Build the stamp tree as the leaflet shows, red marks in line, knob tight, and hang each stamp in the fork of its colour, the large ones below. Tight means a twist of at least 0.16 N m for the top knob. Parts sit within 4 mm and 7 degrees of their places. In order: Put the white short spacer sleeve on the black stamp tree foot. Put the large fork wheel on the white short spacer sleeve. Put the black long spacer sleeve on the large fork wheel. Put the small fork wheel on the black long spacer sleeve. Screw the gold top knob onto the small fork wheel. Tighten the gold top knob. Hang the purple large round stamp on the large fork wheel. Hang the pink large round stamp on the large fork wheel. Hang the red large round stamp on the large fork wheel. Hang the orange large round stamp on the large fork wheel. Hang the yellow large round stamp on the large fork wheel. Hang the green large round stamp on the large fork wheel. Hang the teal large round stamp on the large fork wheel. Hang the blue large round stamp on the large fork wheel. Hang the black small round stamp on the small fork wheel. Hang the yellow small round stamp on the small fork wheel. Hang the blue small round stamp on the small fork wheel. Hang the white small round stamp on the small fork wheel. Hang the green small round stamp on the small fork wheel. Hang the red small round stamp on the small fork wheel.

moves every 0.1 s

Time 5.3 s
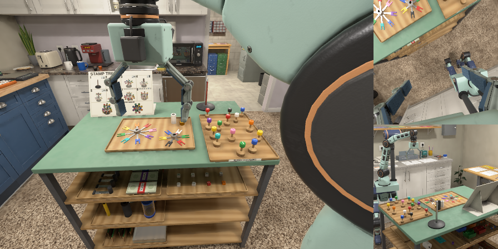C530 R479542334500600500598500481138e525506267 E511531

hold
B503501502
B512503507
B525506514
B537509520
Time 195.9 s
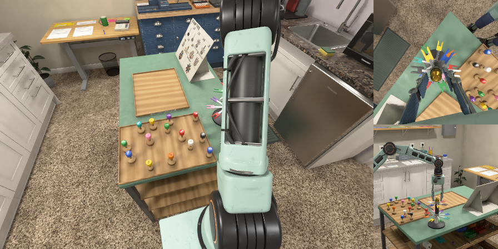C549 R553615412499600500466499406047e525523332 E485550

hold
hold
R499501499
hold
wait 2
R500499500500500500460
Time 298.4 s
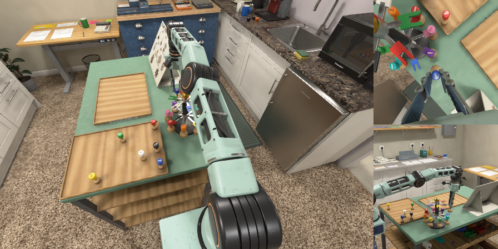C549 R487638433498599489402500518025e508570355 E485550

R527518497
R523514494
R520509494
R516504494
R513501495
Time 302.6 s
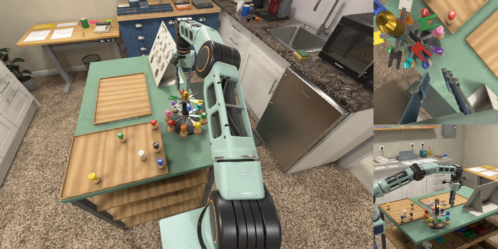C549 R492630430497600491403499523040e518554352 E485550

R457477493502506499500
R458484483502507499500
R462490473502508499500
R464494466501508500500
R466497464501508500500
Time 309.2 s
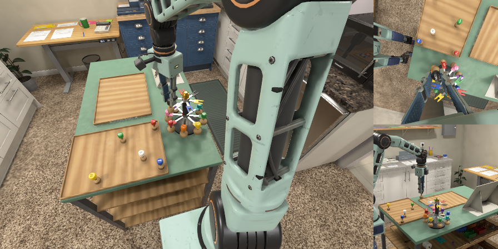C549 R482601371500600500427500568024e520501297 E485550

R536493527
R536494528
R537495528
R535496529
R531498531
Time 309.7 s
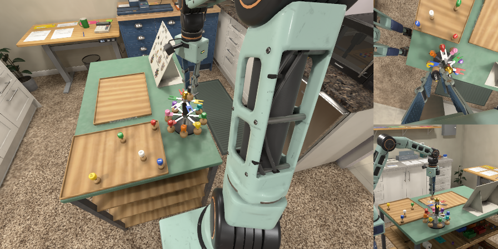C549 R504597387499600499427500568024e525505305 E485550

R524502536
R518505540
R515506542
R515506542
R515511539
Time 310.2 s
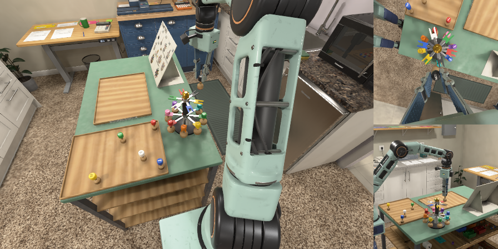C549 R515599408500600499427501568024e528516323 E485550

R512518533
R505526520
R499531508
R496528501
R495523498e495502501
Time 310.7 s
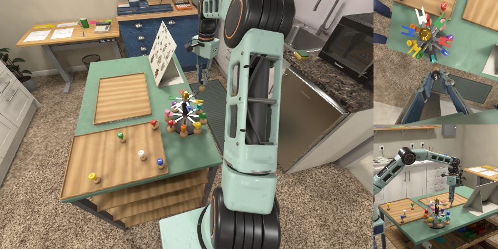C549 R517613418500600499427500568024e529525333 E485550

R495515496
R494508494
R495503493
R496501494
R497500496
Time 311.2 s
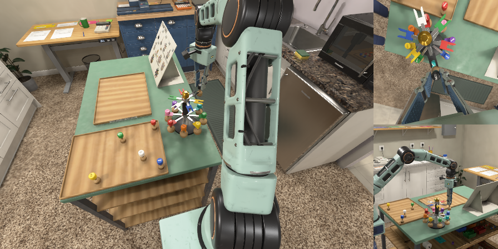C549 R515617415500600500427500568024e527523332 E485550

hold
hold
hold
R499500499
R497500498
R496499498
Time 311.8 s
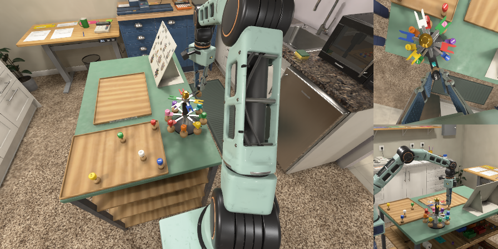C549 R514617414500600500427500568024e527523331 E485550

R496499497
R497500497
R497500497
R497501497
R496501496
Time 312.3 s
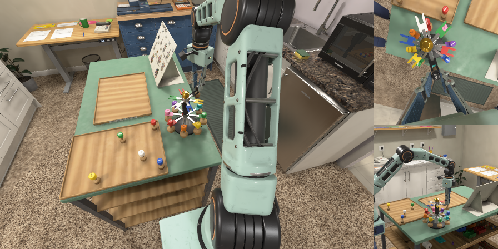C549 R512617413500600500427500568024e526521330 E485550

R496501496
R496500496
R497500496
R496501496
R496502497
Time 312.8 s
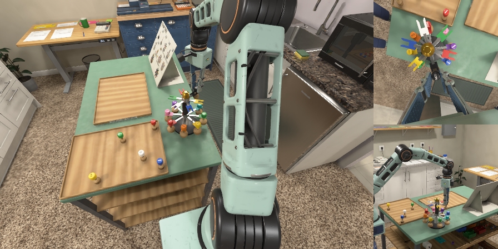C549 R510617411500600500427500568024e526520329 E485550

R497503498
R499503498
hold
R500500500
hold
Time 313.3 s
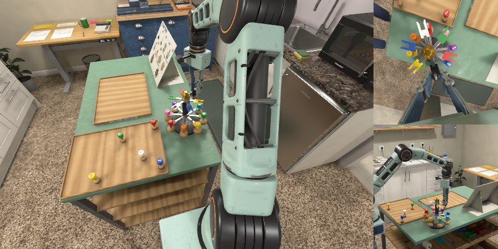C549 R509618410500600500427500568024e525520328 E485550

hold
R500500500500500500515
hold
hold
hold
hold
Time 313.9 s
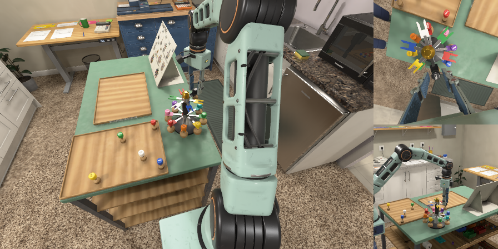C549 R509618410500600500427500568040e525520328 E485550

hold
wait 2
R500493500
R500484500
R501474500
R499469499500501500500
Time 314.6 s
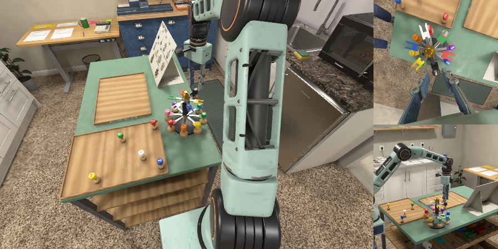C549 R509612410500600500427500568040e525518327 E485550

R488471490500504500500
R476476479500507500500
R469486472500509500500
R467495469499510500500
R464501469499510500500
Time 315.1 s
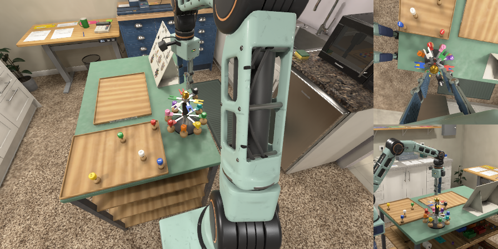C549 R495602397500600500438500579040e521511317 E485550

R462501470500510500500
R462500469500511500500
R464500468499511500500
R463503468499510501500
R461507469499510501500
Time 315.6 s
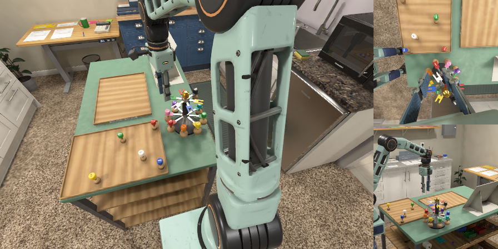C549 R474603380499600500455500589040e514506307 E485550

R462510468499510500500
R464513467500510500500
R465514467500510500500
R465513468500510500500
R463513470499510501500
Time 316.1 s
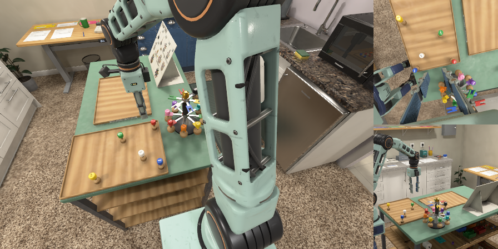C549 R454610363500600500473500596040e508505302 E485550

R462513470499510501500
R464513469500510500500
R466513468500510500500
R466514468500510501500
R465514470500510501500
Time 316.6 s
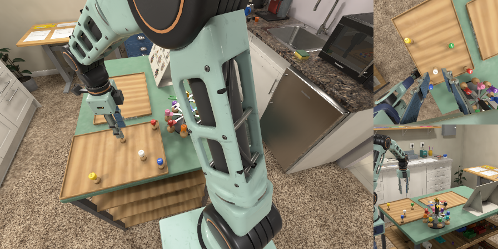C549 R435617346500600500492500600040e499506300 E485550

R464513470500510500500
R462512468500510500500
R463512468500510501500
R464513469499510501500
R465513470499510501500
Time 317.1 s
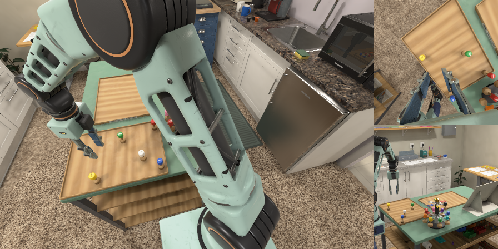C549 R415624329500600500511500599040e487511299 E485550

R467515470500510501500
R473520475500508501500
R480524483500506500500
R491525491
R498524496500501501500
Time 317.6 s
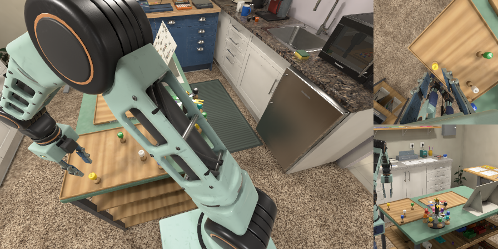C549 R405636319501600500523500597040e475518298 E485550

R500520499
R500517500
R499512501
R500509501
R500506501
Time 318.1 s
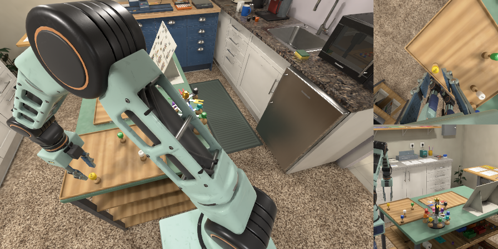C549 R404644319500600500523500597040e472521300 E485550

R500503500
R499501500
hold
hold
hold
R500504500
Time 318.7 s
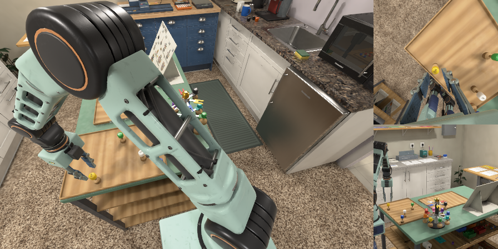C549 R404644319500600500523500597040e471521300 E485550

R500508501
R499512501
R499515500
R499516500
R500515499
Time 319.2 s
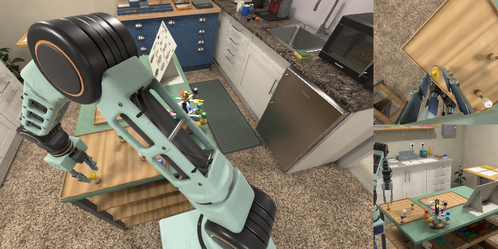C549 R404652319500600500523500597040e468524301 E485550

R500511499
R500507499
R500504500
hold
R500500500
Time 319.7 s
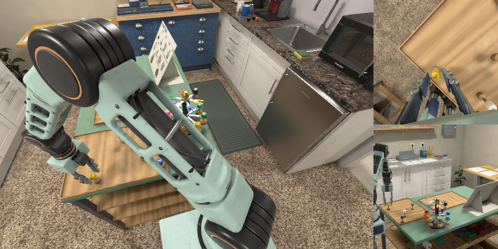C549 R404655319500600500523500597040e467526302 E485550

R500499500500500500481
hold
R500500500
hold
hold
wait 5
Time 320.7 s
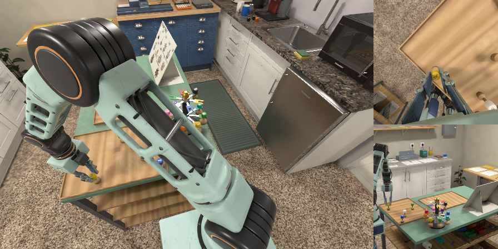C549 R404654319500600500523500597025e467526302 E485550

R500494500
R500487500
R502479500
R504472501
R509467502
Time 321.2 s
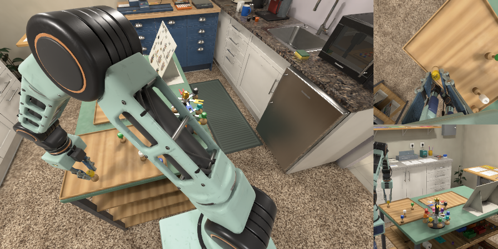C549 R405646319499600500523500597025e471521300 E485550

R515466504
R526474509
R534485514
R538491515
R538491514
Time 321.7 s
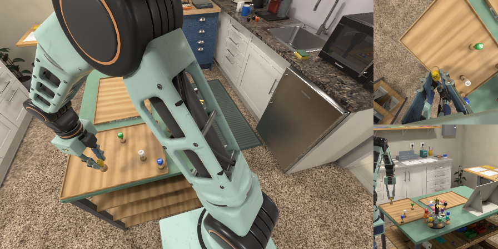C549 R419634324499600500523500597025e485511298 E485550

R538490515
R538490516
R539492516
R540493516
R539493517
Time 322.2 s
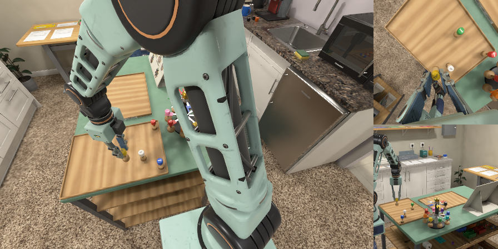C549 R440629333499600500523500597025e499505295 E485550

R538491518
R537490517
R538490516
R539491516
R539491515
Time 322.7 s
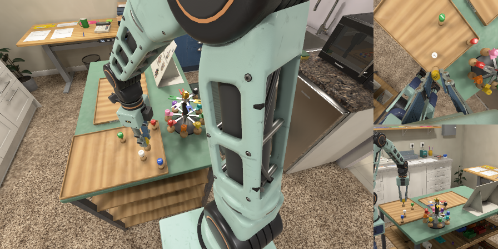C549 R461624342499600500523500597025e509501291 E485550

R540491515
R541490515
R541490515
R540490515
R538490516
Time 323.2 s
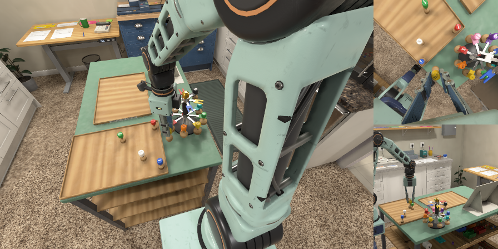C549 R483619350499600500523500597025e517499286 E485550

R538490517
R539490518
R540492519
R538495523
R535499527
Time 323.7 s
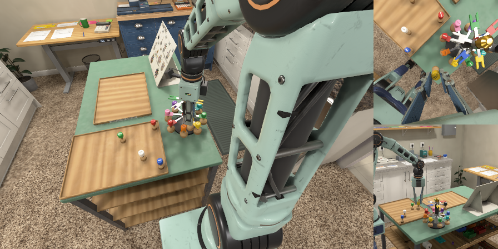C549 R504614360499600500523500597025e520499287 E485550

R532501531500500499500
R531503532
R530504531
R528505530
R521504531
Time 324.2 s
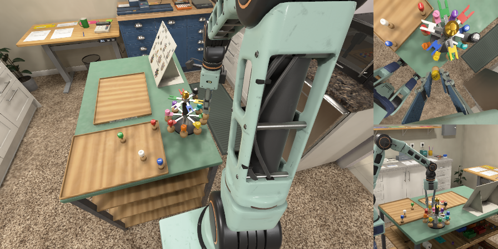C549 R521616377500600499523501597025e523503301 E485550

R514503530
R507502526
R503502522
R497501516
R493501510
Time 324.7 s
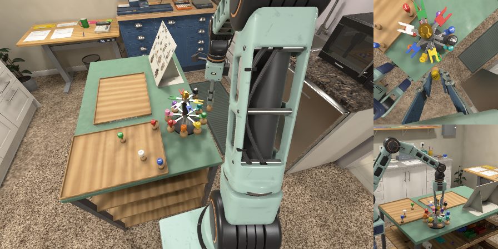C549 R524617390500600499523501597025e523508312 E485550

R492500506
R494500504
R496500503
R497500501
R498500500
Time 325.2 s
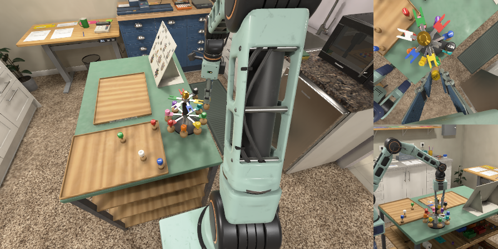C549 R522617392500600500523500597025e523509313 E485550

hold
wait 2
R498500501
R495501502
R494502502
R494502502
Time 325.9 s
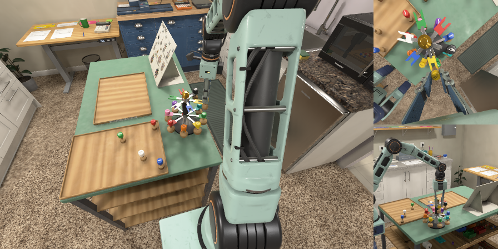C549 R520618393500600500523500597025e522509314 E485550

R495501502
R495500501
R495500501
R495500502
R495500502
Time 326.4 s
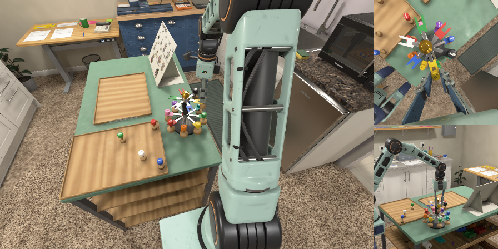C549 R517618394500600500523500597025e521510315 E485550

R496500501
R495500501
R495501501
R495503501
R496503501
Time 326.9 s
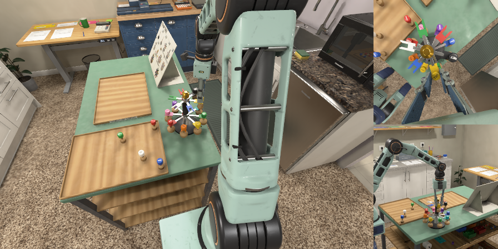C549 R514618394500600500523500597025e520510315 E485550

R498502500
hold
hold
hold
R500500501500500500515
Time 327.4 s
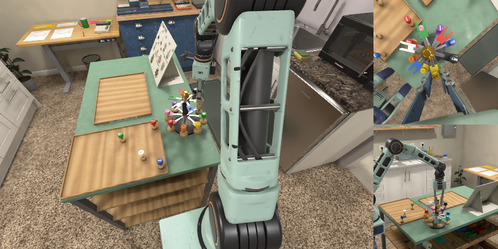C549 R514619394500600500523500597025e520510316 E485550

hold
R500500500
hold
hold
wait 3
R504493499
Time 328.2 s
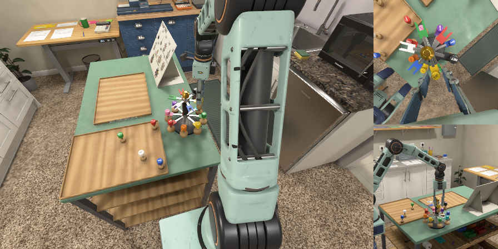C549 R514619394500600500523500597040e520510316 E485550

R507486497
R509481492500503500500
R509481485500506500500
R503487476500511500500
R496496467500515500500
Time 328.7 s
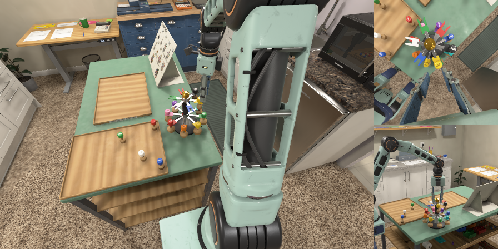C549 R518611390500600501529500596040e521506307 E485550

R492503464499517500500
R490506463499518500500
R483510464499518500500
R476514466500517500500
R470517468500516500500
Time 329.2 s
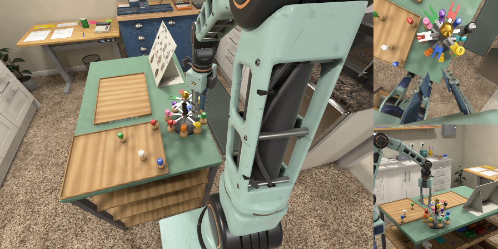C549 R509615369500600501561499579040e520500293 E485550

R466518469499516500500
R465517470499516500500
R465516471499515501500
R465516471500515501500
R464516471500516501500
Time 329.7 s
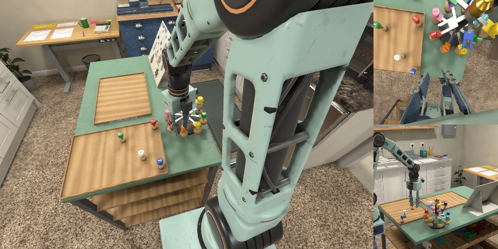C549 R491624352500600501581499558040e516499288 E485550

R463515470499516501500
R465515470499515500500
R470516474500513500500
R474519478500511501500
R482520486499508501500
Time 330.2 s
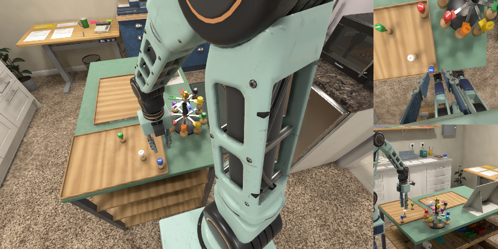C549 R474632339500600501593499537040e510500289 E485550

R490520492500504501500
R496518497
R500516499
R501512500
R501508500
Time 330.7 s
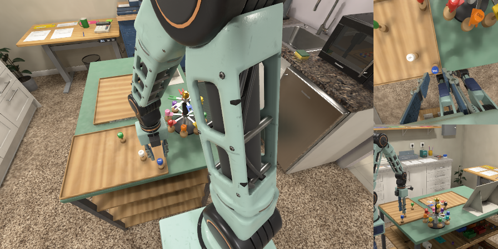C549 R471643335500600501595500532040e504503294 E485550

R500504500
R500503500
hold
hold
hold
R500503500
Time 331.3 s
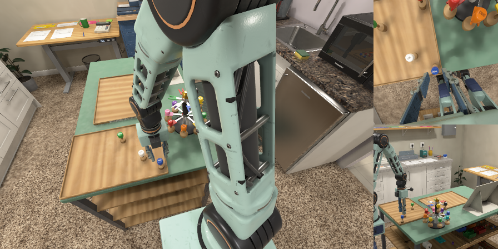C549 R471644335500600501595500532040e504503295 E485550

R499507500499501500500
R499511500
R498514501
R499516500
R499515500
